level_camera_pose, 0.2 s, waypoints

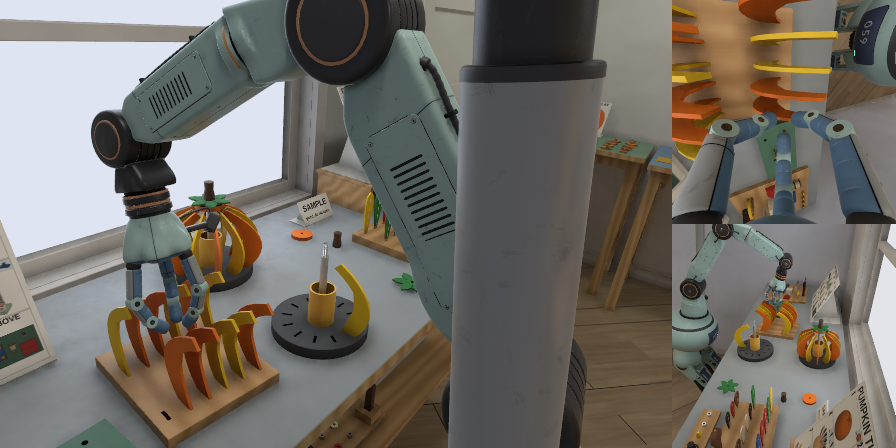R -195 405 567, 23 95 -21, 26 -27 -93, 21, tips 0 -18 147, 16 9 147, -16 9 147. Base. Camera 564, 3 40 92, 100 -8 0
R451601392523595479526473407021t500500500i500500500m500500500 B500500500

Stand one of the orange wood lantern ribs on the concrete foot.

R452604391522595478527473408021
